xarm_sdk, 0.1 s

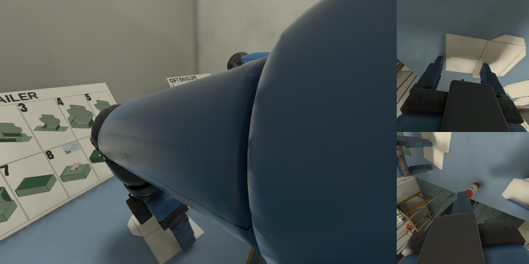R 354 -50 126, -30 46 -84, 46 -70 -55, 0. L 310 157 26, 4 -29 -96, 100 1 4, 76. Base. Camera 70 285 321, 73 -58 -35, -63 -78 -2
right.set_servo_cartesian([353.9, -50.4, 125.9, -146.8, -0.2, 33.4])
right.set_gripper_position(0)
left.set_servo_cartesian([310.3, 157.2, 26.0, 177.5, 17.0, 89.7])
left.set_gripper_position(692)
base.move(0.0, 0.0, 0.0)

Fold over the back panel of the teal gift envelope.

right.set_servo_cartesian([354.2, -50.3, 125.7, -146.8, -0.2, 33.4])
right.set_gripper_position(10)
left.set_servo_cartesian([310.4, 157.2, 18.8, 177.6, 16.9, 89.6])
